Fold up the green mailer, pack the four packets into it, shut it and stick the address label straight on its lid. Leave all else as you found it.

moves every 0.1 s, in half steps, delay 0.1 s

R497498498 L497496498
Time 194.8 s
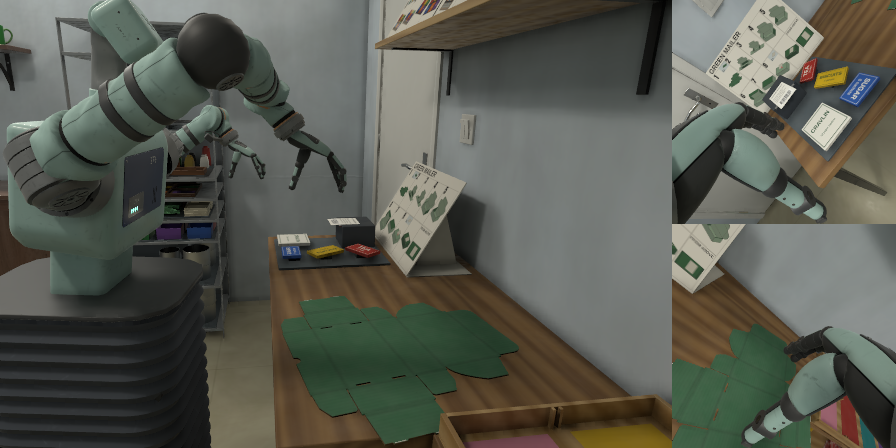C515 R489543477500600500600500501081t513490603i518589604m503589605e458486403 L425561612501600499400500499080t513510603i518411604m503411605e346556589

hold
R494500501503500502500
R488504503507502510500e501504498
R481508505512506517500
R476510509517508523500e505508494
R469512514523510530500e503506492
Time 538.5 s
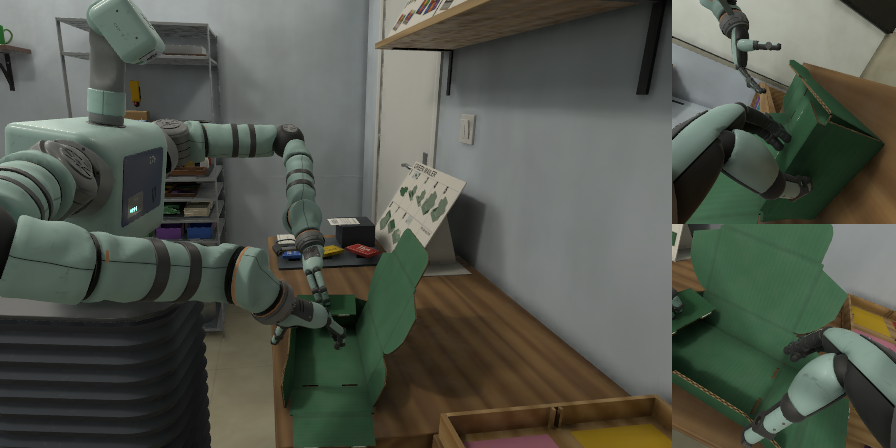C515 R489594409492585552599503511081t513490603i518589604m504590606e417529340 L493601467532592477493526596043t513489605i518433605m504433605e464528560

R528516463524502508500
R531520466524500508500
R530520467524500505500
R527520468524502505500 Li501512498
R527520465525502507500
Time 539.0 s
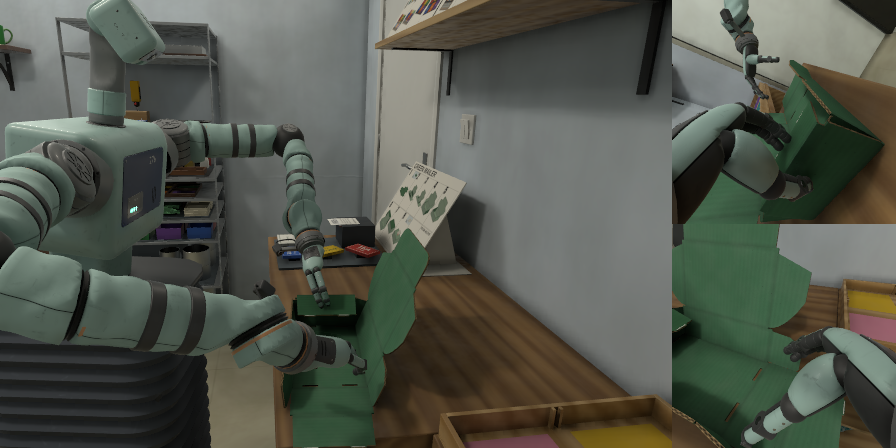C515 R497599399487570570599508511081t513489603i518589604m504590606e417540340 L493601467532592477493526596042t513489605i518434605m504433605e464528560

R529520465525500507500 Li501511499
R531522469524500505500e511574521
R531522489516500505500e521568526
R534520508511500506500
R537520518508500506500e535550537
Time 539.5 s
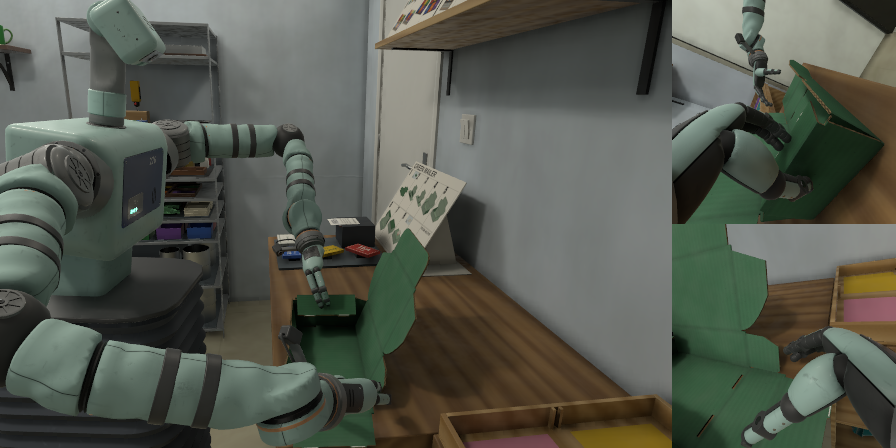C515 R506605394483555582598511513081t513489603i518589604m504590606e422557346 L493601467532592477493526596042t513489605i518434605m504433605e464528561

R533522520506500505500
R519516527e520538530 Li500511499
R506508538
R500504540
R501504536
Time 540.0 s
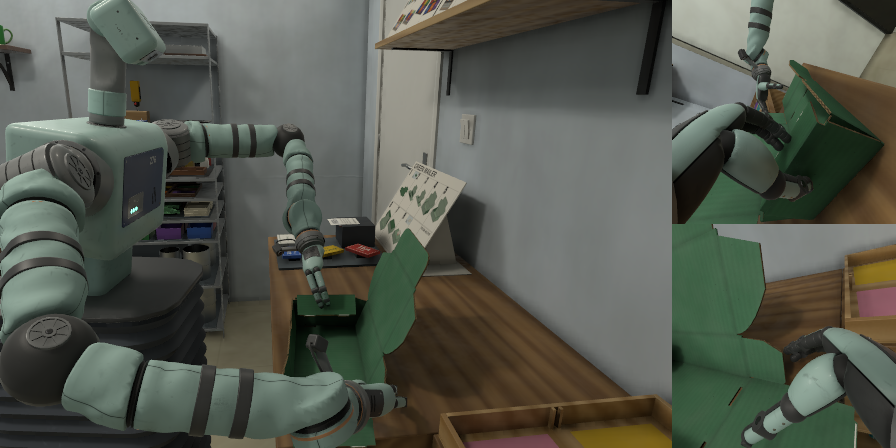C515 R511609402481552583598513514081t513489603i518589604m504590606e426566352 L492601467532592477493526596042t513489605i518433605m504433605e464528560

R500502523 Li501510499
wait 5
R500496503
hold
Li501509499
hold
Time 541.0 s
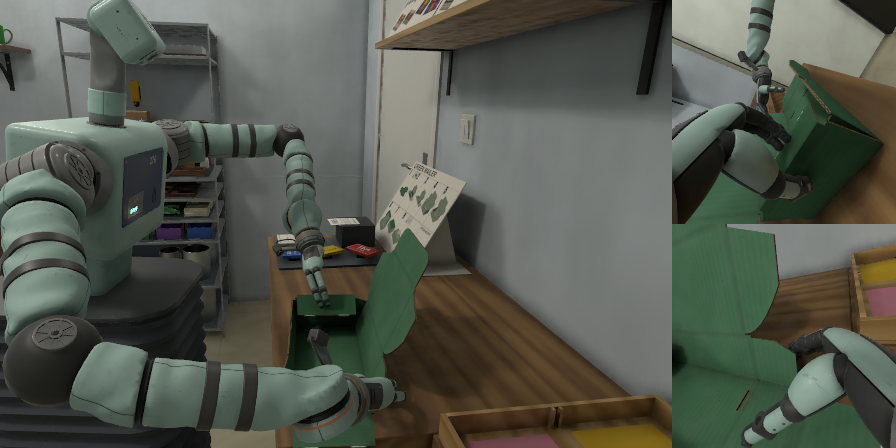C515 R511610405482552583598513514081t513489603i518589604m504590606e427566353 L493601467532592477493526596043t513489605i518433605m504433605e464528560

hold
R491494498502498504500
R485492493502496507500
R482490491502494507500
R480488493502492507500
R475484496501490508500
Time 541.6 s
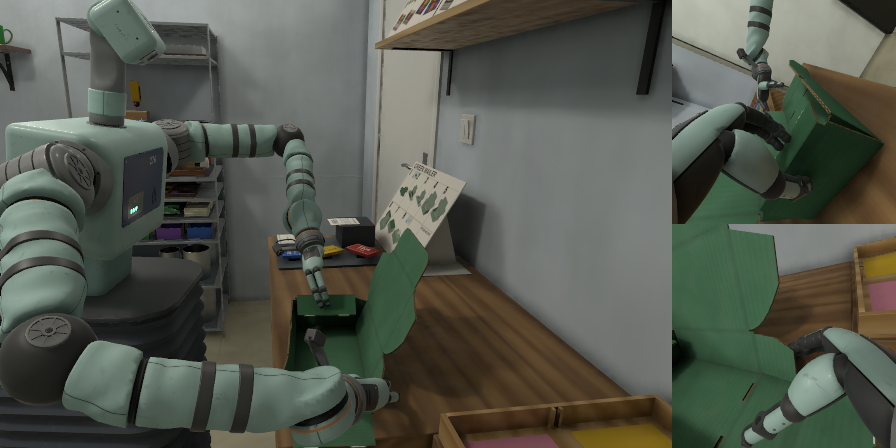C515 R507608403475549583597518518081t513489603i518589604m504590606e426564351 L493601467532592477493526596043t513489605i518433605m504433605e464528560

R473482499500486510500
R472482504500482510500
R474480508502480511500
R477482513502478511500e516504509 Li501508499
R481484518501480508500i500498501
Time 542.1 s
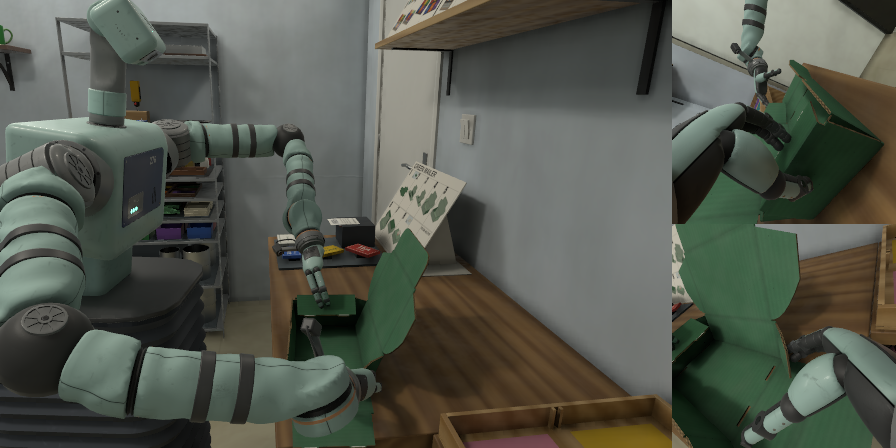C515 R500604404457545578590527534081t513489603i518591604m504590606e427562351 L493601467532592477493526596042t513489605i518433605m504433605e464528560

R482488527499484504500e510508510
R483490532499490502500i500497501
R488494536500498500500 Li500508500
R492496540500504497500i500497501
R496498542498508496500
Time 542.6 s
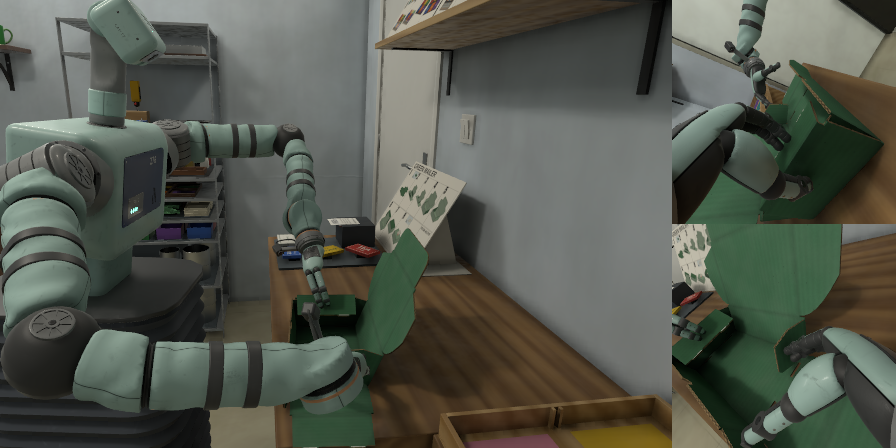C515 R496602412452545575588528539081t513489603i517588604m504590606e427563351 L492601467532592477493526596043t513489605i518433605m504433605e464528560

R498502542495512496500
R502504540494516495500i501500500 Li501508500
R506504535495518494500
R507504530494516495500i501501499
R507504523495514496500i501502499
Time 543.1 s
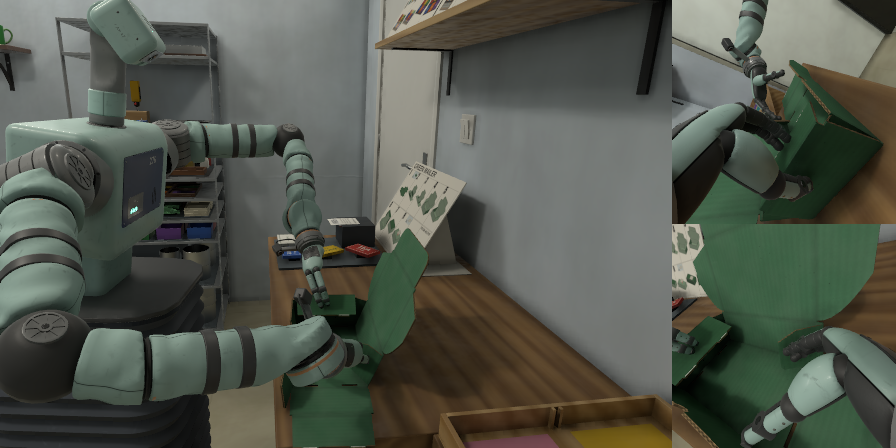C515 R498604422465551578593526525081t513489603i518587605m504590606e426563351 L492601467532592477493526596043t513489605i517433606m504433605e464528560

R505502514i500502499
R501500506498504499500
R499498502 Li501508499
R499498502500500500500m499501499
hold
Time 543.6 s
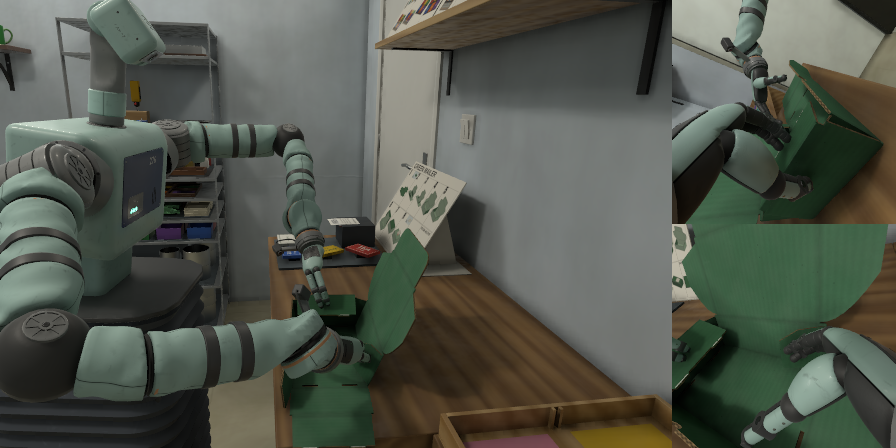C515 R498605423469552579595525521081t513489603i518589604m504589605e426563351 L492601467532592477493526596043t513489605i518433605m504433605e464528560

R500496500498498499500
R495486496494494495500
R493476492486490492500
R492472491483488489500
R492472491483486489500i500501500
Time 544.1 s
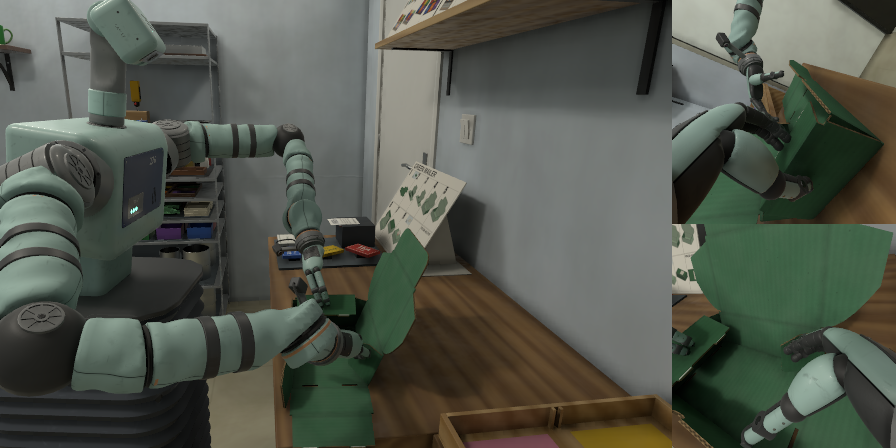C515 R497601421467562571594521525081t513489603i518588604m503590605e426559349 L492601467532592477493526596043t513489605i518433605m504433605e464528560

R495478494484482488500
R500482497487478487500
R502484497488476489500
R502484497488476489500 Li501507499
R502486497487478487500m501500500
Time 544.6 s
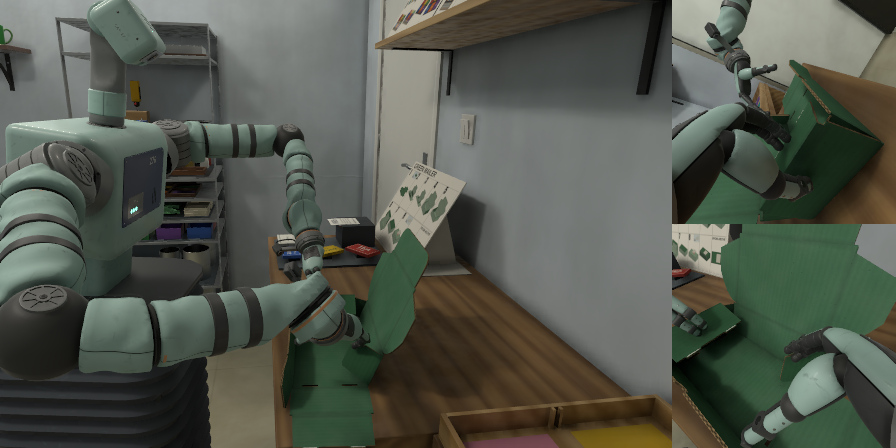C515 R497597418462574555589514542081t513489603i518590604m503590605e429555349 L493601467532592477493526596043t513489605i518433605m504433605e464528560

R502486497487478487500 Li501507500
R501486496488476489500
R501488496488476489500
R502488497487476487500
R501488498488478489500
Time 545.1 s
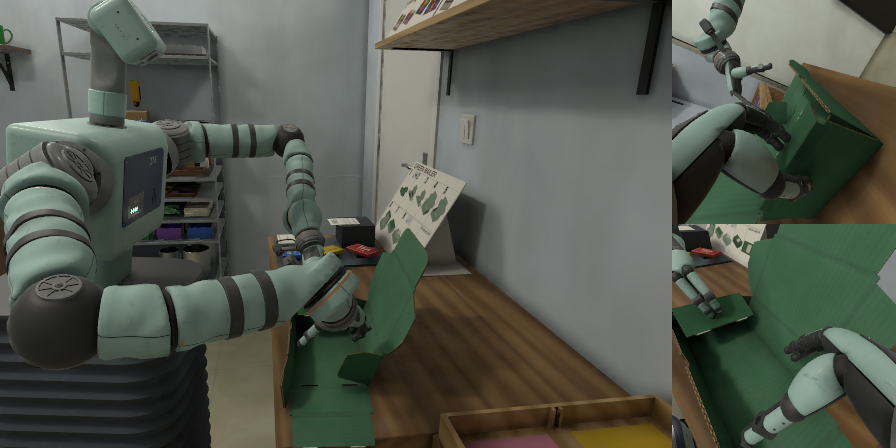C515 R498594417461584539580511558081t513489603i518590604m504590605e433553350 L493601467532592477493526596043t513489605i518433605m504433605e464528560

R500492500493488492500
hold
R500496500
hold
R499498502498498499500t500503501i500493502m500496501
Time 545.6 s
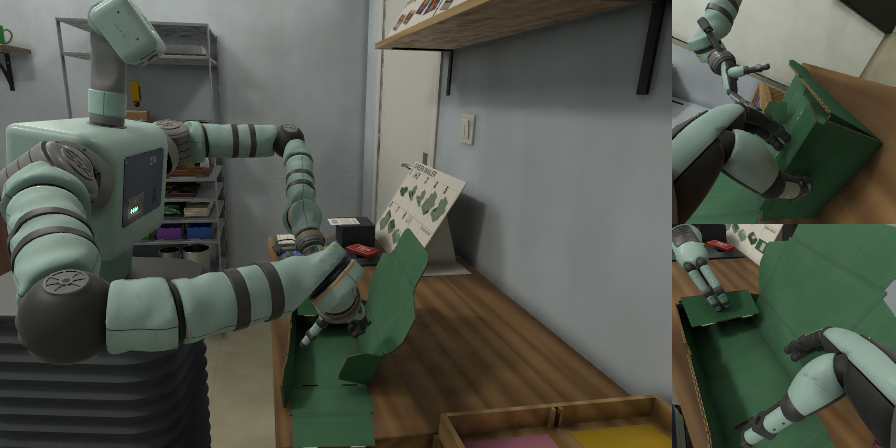C515 R498594416462586534578510562081t513489603i518590604m504590605e434552351 L493601467532592477493526596043t513489605i518433605m504433605e464528560

R503498502498488493500t500508501i500487501m500490500
R506500502497476485500t500511501i500485501m500487500 Li501508499
R506500502495472481500t500512501i500489500m500488500
R506498502493472482500t500510500i500496500m500495500
R506498502493472482500t500504500i500498500m500495500
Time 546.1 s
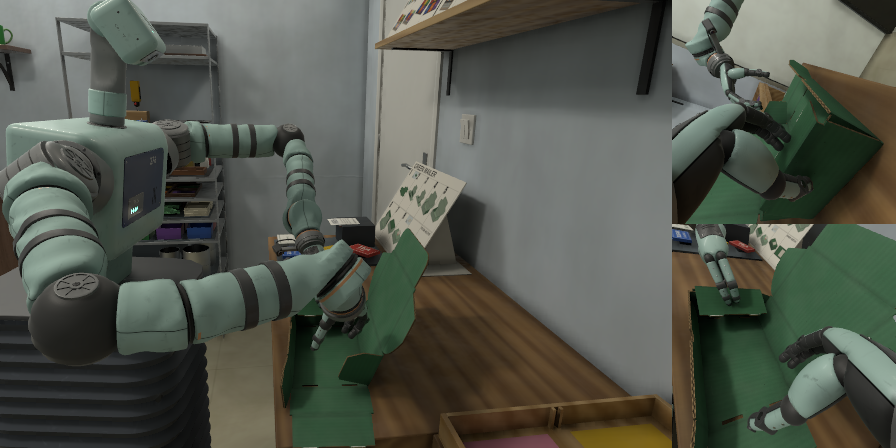C515 R500594416467592523564503577059t513503605i518573605m504575605e436554353 L493601467532592477493526596043t513489605i518433605m504433605e464528560

R508500503495472481500t500504500
R509500502496472482500t500505500i500495500
R507498500495470481500t500501500i500499500
R506498502493472482500t500505500i500496500m500498500 Li501508500
R506498502493472482500t500499500i500502500m500499500
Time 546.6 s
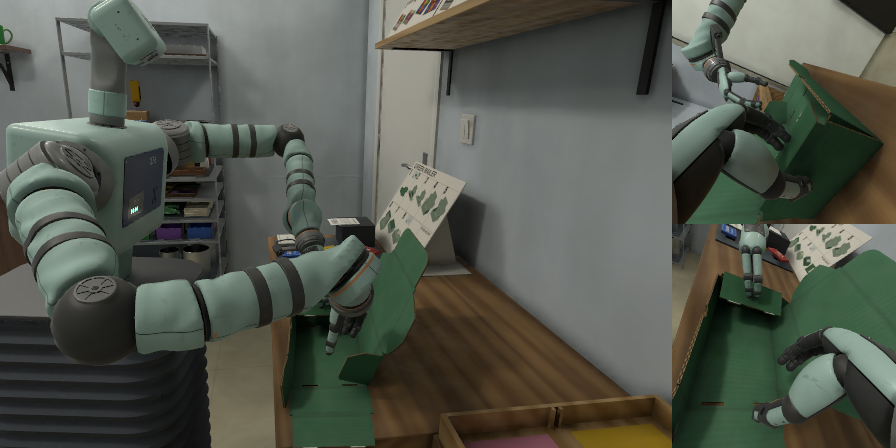C515 R503595415479597511541498591051t513507605i518570605m504572605e439556356 L493601467532592477493526596043t513489605i518433605m504433605e464528560

R506498502495472481500
R507500500495472481500
R507500500495472484500
R507500500495472484500
R507500500495472481500
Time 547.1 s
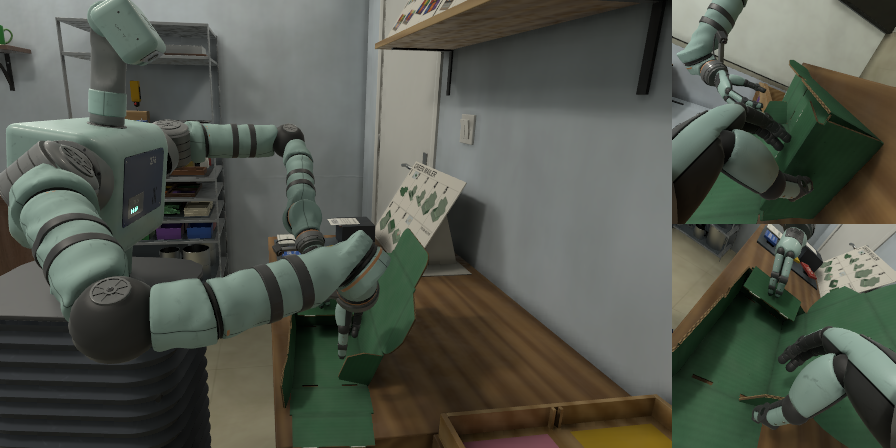C515 R506595415496600503512498599053t513507605i518572605m504572605e442557359 L493601467532592477493526596043t513489605i518433605m504433605e464528560

R507498500495474481500
R504498501496484489500
hold
hold
hold
R499510502500496497500
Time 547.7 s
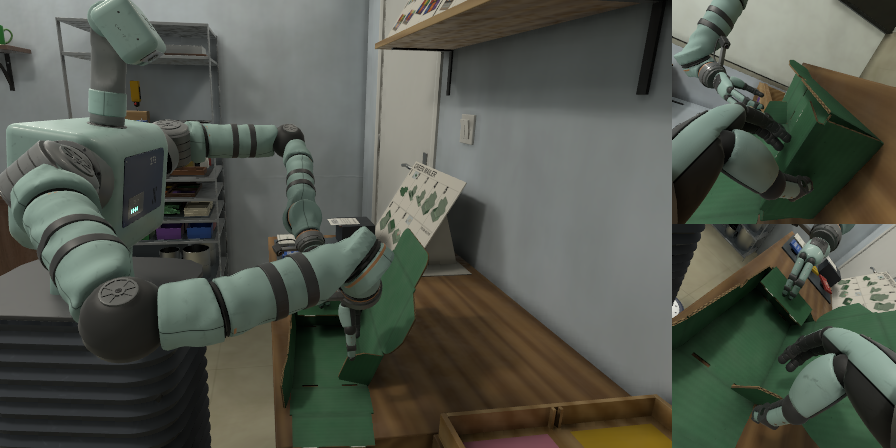C515 R507595415503600500502500600053t513507605i518572605m504572605e443558360 L493601467532592477493526596043t513489605i518433605m504433605e464528560

R500524503501494496500
R504528505501492496500
R505528504500492493500
R505528504500492493500
R502524504499494494500 Li500508499
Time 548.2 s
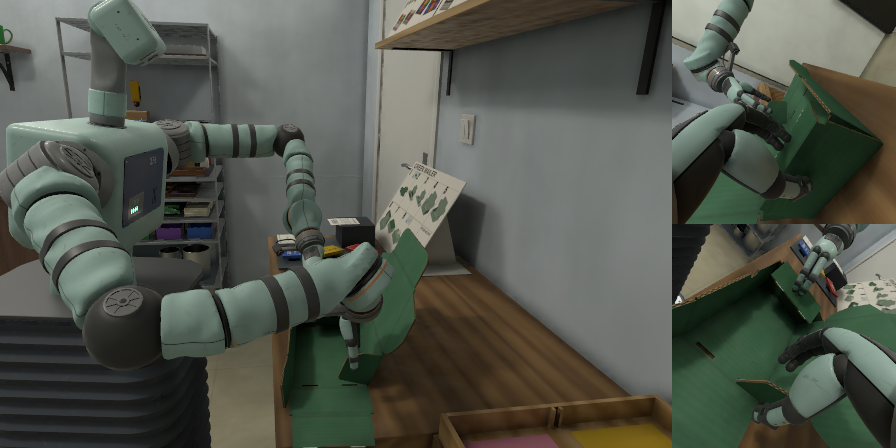C515 R508603416508600501495499600053t513507605i518572605m504572605e442563362 L493601467532592477493526596043t513489605i518433605m504433605e464528560

R500512503
hold
R499498502
hold
Rt500502500i500497500m500497500
Rt500504500i500495500m500495500 Li501508500
hold
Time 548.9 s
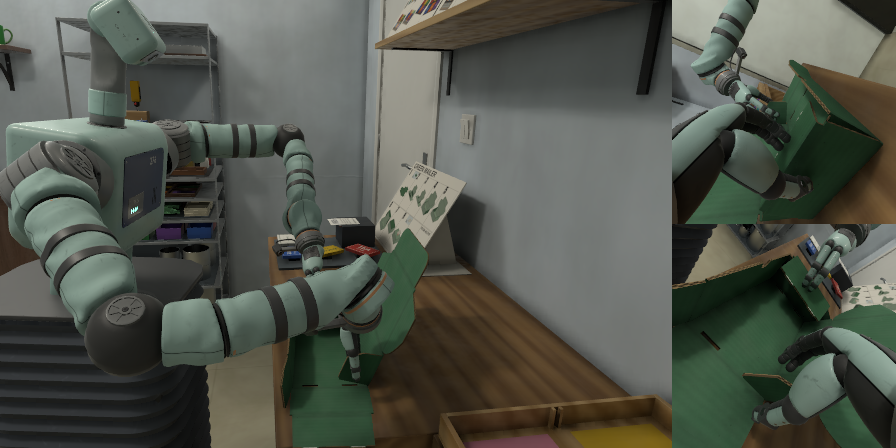C515 R508605416509600501493499600051t513507605i518571605m504570605e442564363 L492601467532592477493526596043t513489605i517433605m504433605e464528560

Rt500504500i500495500m500495500
Rt500504500i500495500m500495500
Rt500504500i500495500m500495500
Rt500504500i500495500m500495500
Rt500504500i500495500m500495500
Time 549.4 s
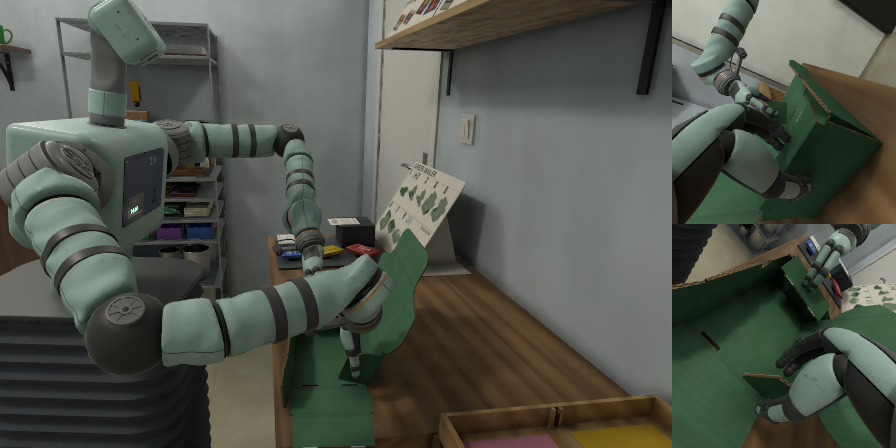C515 R508605416509600501493499600037t513513605i518563605m504563605e442564363 L492601467532592477493526596043t513489605i518433605m504433605e464528560

Rt500505500i500495500m500495500
Rt500505500i500495500m500495500
Rt500505500i500495500m500495500
Rt500505500i500495500m500495500
Rt500505500i500494500m500495500
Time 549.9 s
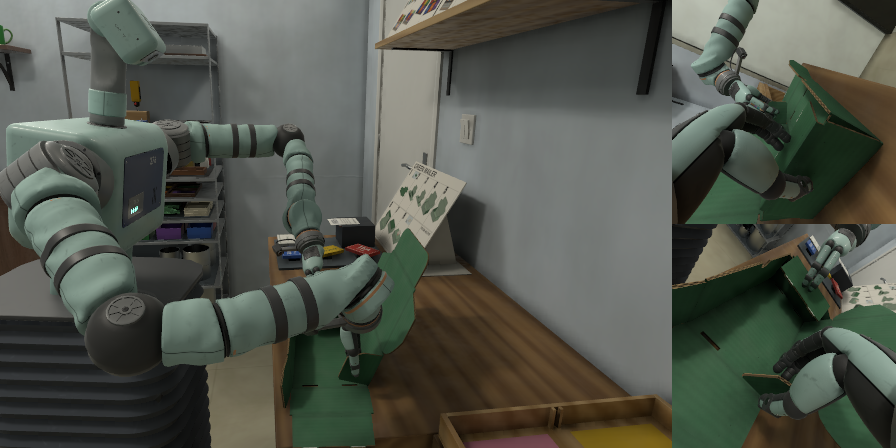C515 R508605416509600501493499600023t513520605i518555605m504555605e442564363 L492601467532592477493526596043t513489605i518433605m504433605e464528560

Rt500506500i500494500m499495500
Rt500505500i500494500m499495500 Li501508499
Rt500506500i500494500m500495500
Rt499506500i500494500m500495500
Rt499506500i500494500m500495500
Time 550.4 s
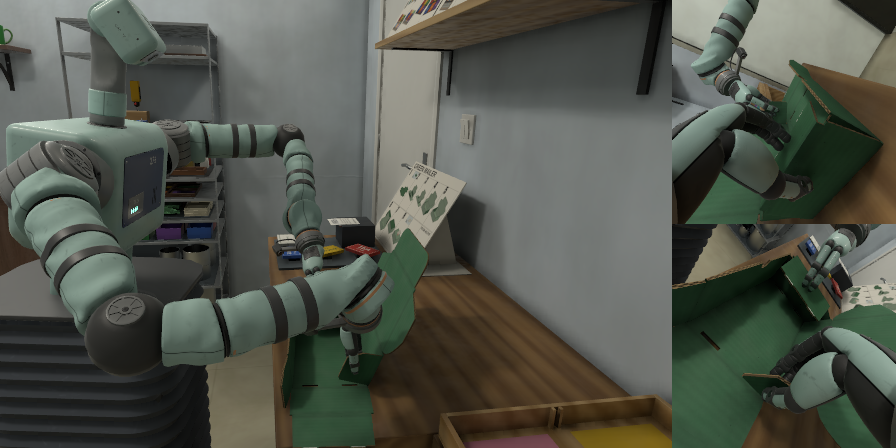C515 R508605416509600501493499600008t513527605i518547606m503548605e442564363 L493601467532592477493526596043t513489605i518433605m504433605e464528560

Rt500506500m500495500
Rt500503499m500499499
Rt501512495i499492496m501496497
Rt503522489i498486493m501493495 Li501508500
Rt504529485i498482490m501490494
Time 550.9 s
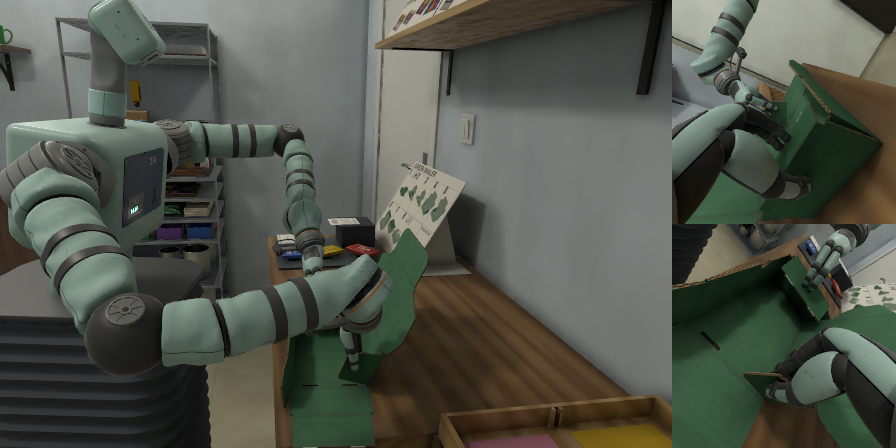C515 R508605416509600501493499600000t513531604i518542605m504545605e442564363 L493601467532592477493526596043t513489605i518433605m504433605e464528560

hold
R499496502t504527486
hold
hold
L499504502497500500500
L500502503493500500500
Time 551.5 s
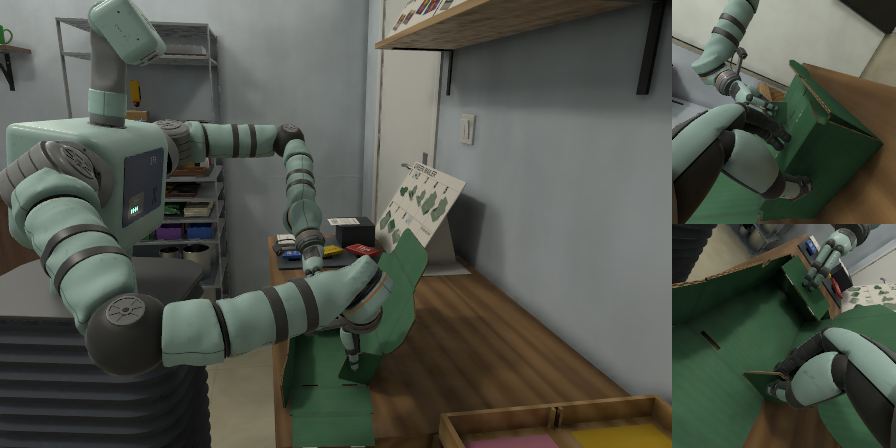C515 R508606416509600501493499600000t513533604i518542605m505544604e442564363 L493601467532592477493527596043t513489605i518433605m504433605e464529561

L499498504488500499500
L500494507487500500500
L498492506487502500500i500505499
L499490504488502499500
L499494502491500498500i499501499
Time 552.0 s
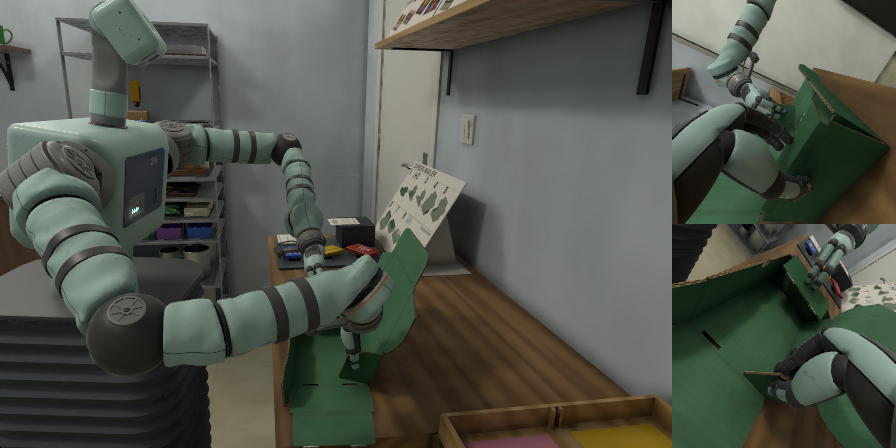C515 R509605416509600501493499600000t512533604i518542605m505544604e442564363 L493600468532589467493537593040t513489605i519438605m504433605e460536567

Li499499500
Li499497500
Li500497501
Li500496501
Li500496500
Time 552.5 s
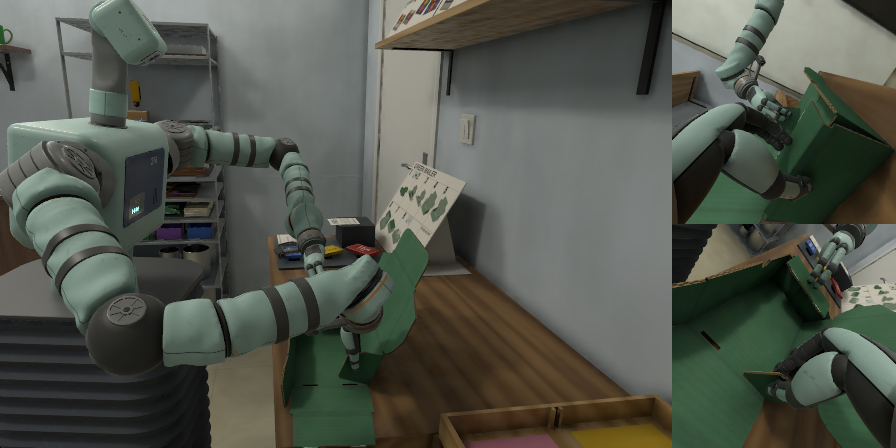C515 R509605416509600501493499600000t512533604i518542605m505544604e442564363 L493599468533588464493540592041t513489605i518436605m504433605e460538568

Li500497500
hold
Rt506527486 Li500498500
R497496500500500497500 Li500499500
R494498501499500494500
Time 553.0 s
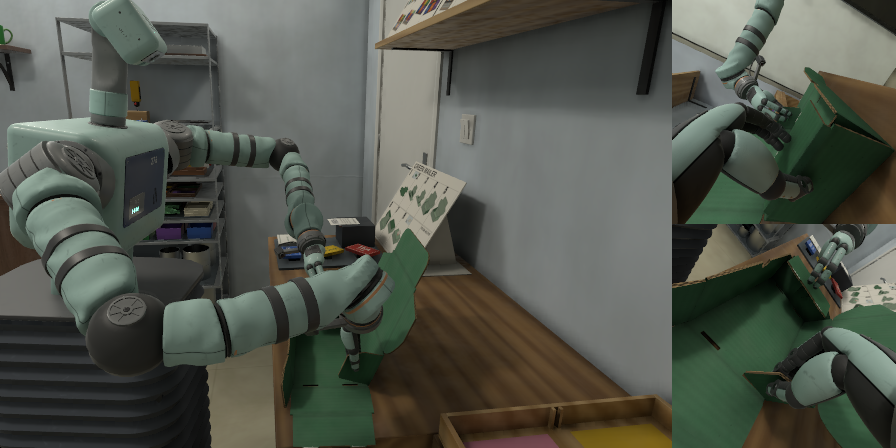C515 R509605416510600501493499600000t513533604i518542605m505544604e442564363 L493599468533588464493540592043t513489605i518432605m504433605e460538568

R492500501500500493500
R492500501502500491500
R493502500500498490500
R493502500500498490500
R492502501502500491500 Li500501500
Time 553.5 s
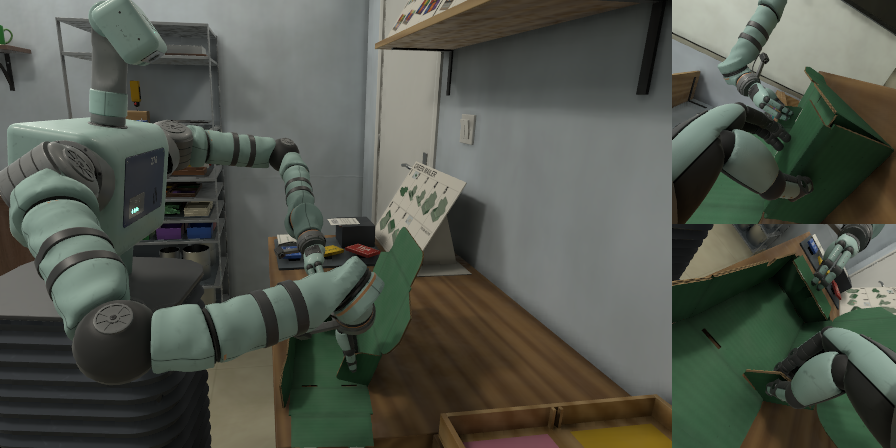C515 R507606416517598502492500600000t513533604i518542605m505544604e438566360 L493599468533588464493540592043t513489605i518432605m504433605e460538568

R492502501502500491500
R493502500500500490500
R493502500500500490500
R492502501500500490500
R493502502501500488500
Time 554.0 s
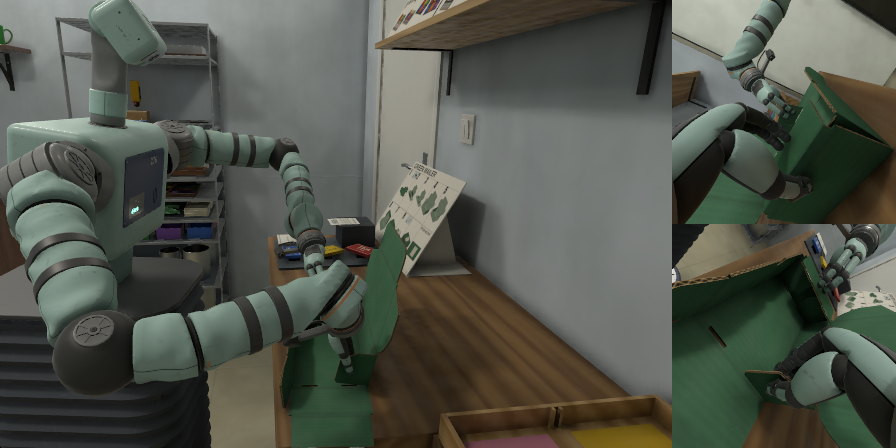C515 R506607416527596502493500600000t513533604i518542605m505544604e433568358 L493599468533588464493540592043t513489605i518432605m504433605e460538568

R493502502501500488500 Li501501500
R493502502500500490500
R496502502500500490500 Li501502500
R496502502502500491500
R493502502502500491500
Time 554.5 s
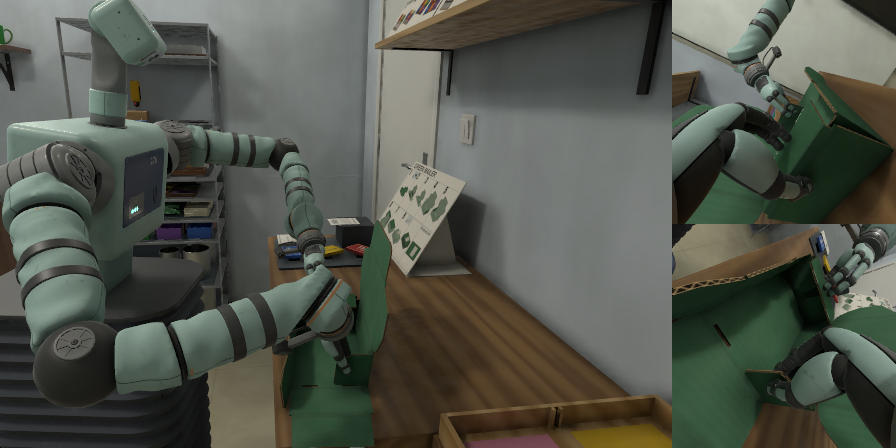C515 R505608416536593503493499600000t513533604i518542605m505543604e429571357 L493599468533588464493540592043t513489605i518433605m504433605e460538568

R493504502499500492500 Li499501500
R493504502499500492500 Lt500499500
R494504501502500491500
R494506501502500491500
R497504500
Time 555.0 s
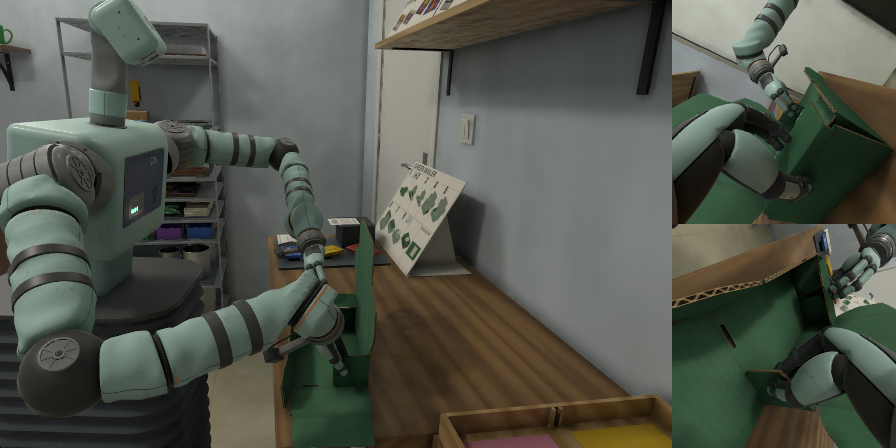C515 R504609416543590504493499600000t513533604i518542605m505543604e425574357 L493599468533588464493540592043t513489605i518433605m504433605e460538568

hold
hold
L500500500503500500500t501500500i500499500m500498500
L500504500506500499500i500498500
L501506498507500500500
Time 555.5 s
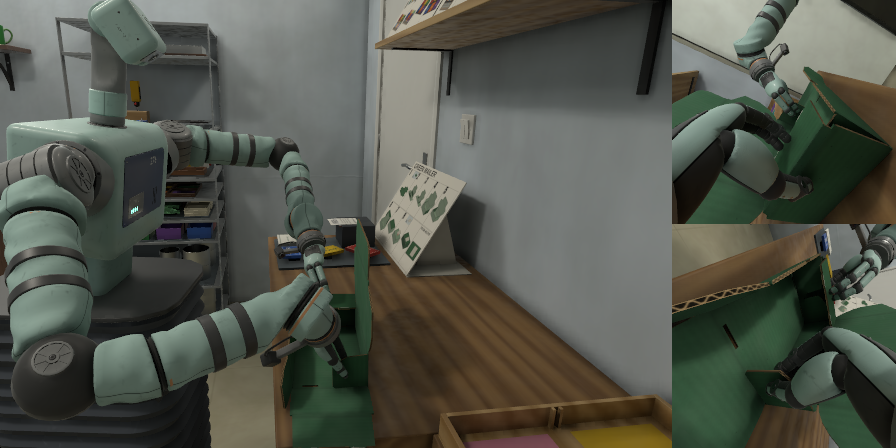C515 R504609417545589504493499600000t513533604i518542605m505543604e424574357 L493600468533588466494538592044t513489605i517432605m504432605e460537567

L501508496507500500500t500501500
Rm499492497 L501508496506500502500
L501508496504500501500
L500504497503500500500
Rm500493497 Li501500500
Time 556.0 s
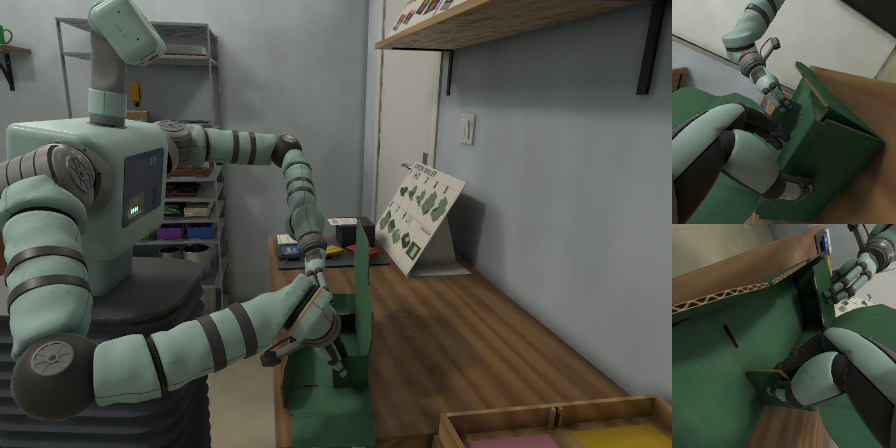C515 R504609417545589504493499600000t513533604i518542605m504543605e424574357 L494602467532590470493534594046t513490605i517431605m504431605e462535564

hold
Lt499499500
Lt500497500m500503500
L498500499506500499500t500493500i500504500m500502500
L498502499510500500500t500493500i500505500
L498504499512500501500t500493500i500506500m500501500
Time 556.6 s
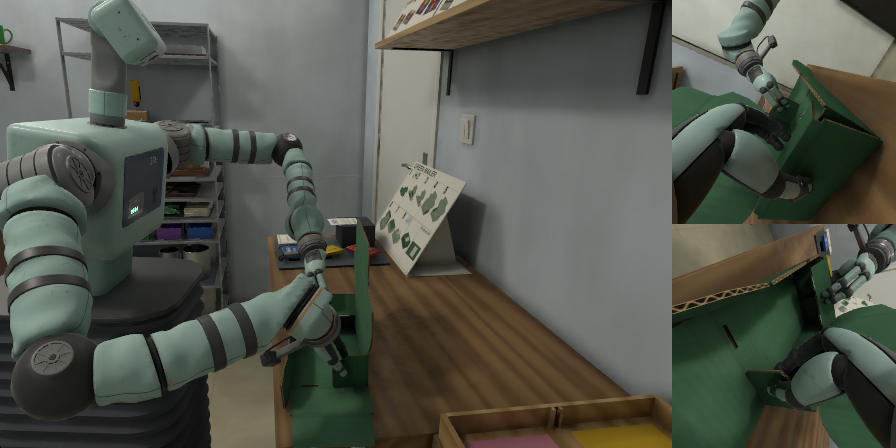C515 R504609417545589504493499600000t513533604i518542605m504543605e424574357 L494603467532591474493530595042t513488605i518433605m504433605e463533562

L498506499512500501500t501492499i500506500m500502500
L498508499512500501500t501492499i500506500m500503500
L497506500509500502500t502490498i499507499m500504499
L497502500506500499500t502490499i499508499m500504500
L498500499503500500500
